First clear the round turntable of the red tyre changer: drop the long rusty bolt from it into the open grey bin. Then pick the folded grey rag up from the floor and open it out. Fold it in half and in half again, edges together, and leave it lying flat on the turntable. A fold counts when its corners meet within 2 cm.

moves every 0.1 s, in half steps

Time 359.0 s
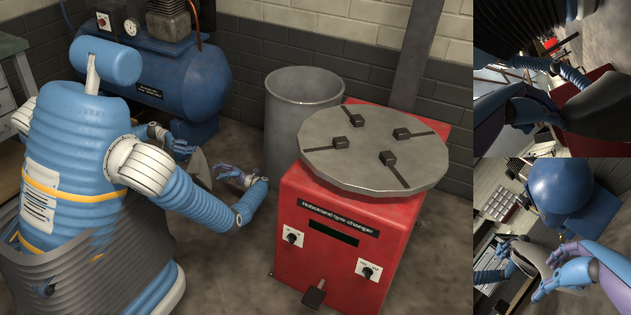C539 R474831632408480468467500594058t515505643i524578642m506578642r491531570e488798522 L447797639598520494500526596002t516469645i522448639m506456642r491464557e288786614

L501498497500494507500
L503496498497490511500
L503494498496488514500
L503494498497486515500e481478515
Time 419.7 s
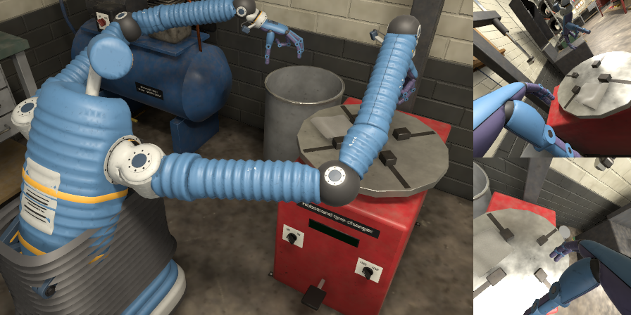C539 R618667533466594493587534535109t515480641i524604642m507604642r491532570e560671437 L543670613525596489404526510108t515520641i524397642m506396642r491469570e391652648

R498482493 L483484504
hold
hold
R497500501500500500500
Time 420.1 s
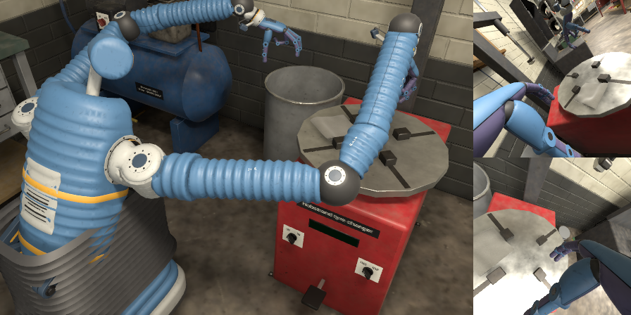C539 R618666532466594493587534535110t515479641i524604642m507604642r491532570e560671437 L542668614524596489404526510109t515521641i524397642m506396642r491469570e389651649

R498496499
hold
hold
R498494499 L496494499
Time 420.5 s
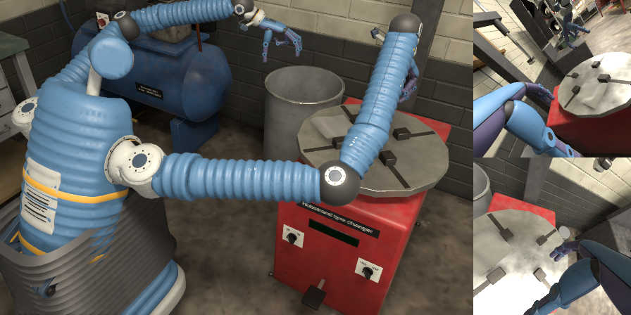C539 R618666532466594493587534535110t515479641i524604642m507604642r491532570e560671437 L542668614524596489404526510109t515521641i524397642m506396642r491469570e389651649

hold
hold
hold
L498496499
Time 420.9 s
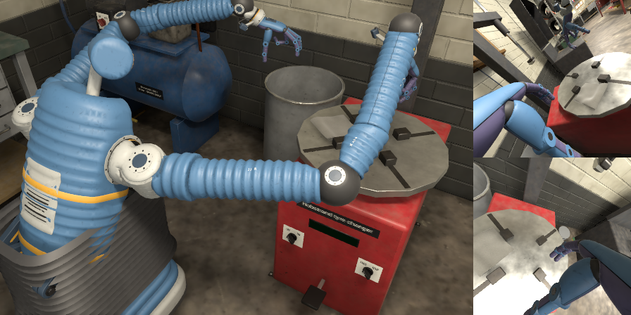C539 R618665532466594493587534535110t515479641i524604642m507604642r491532570e560671437 L542668613524596489404526510109t515521641i524397642m506396642r491469570e389651649

hold
hold
hold
hold
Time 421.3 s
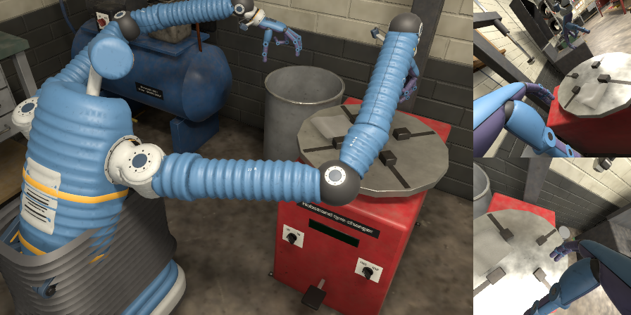C539 R618665532466594493587534535110t515479641i524604642m507604642r491532570e560671437 L542668613524596489404526510109t515521641i524397642m506396642r491469570e389651649

hold
hold
hold
hold
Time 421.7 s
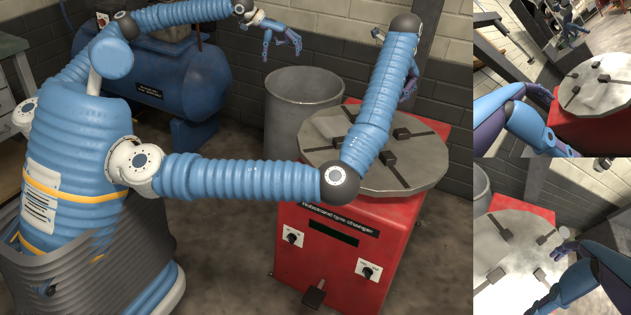C539 R618665532466594493587534535110t515479641i524604642m507604642r491532570e560671437 L542668613524596489404526510109t515521641i524397642m506396642r491469570e389651649

done
